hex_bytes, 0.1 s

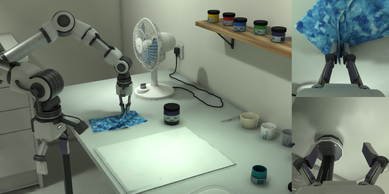R -250 567 953, 0 100 0, -33 -1 -94, 96. L -106 770 1755, 0 100 1, -100 0 8, 10. Camera 806, -1 37 93, 100 2 0

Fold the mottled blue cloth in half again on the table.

800800800800800800000800800800800800800F18
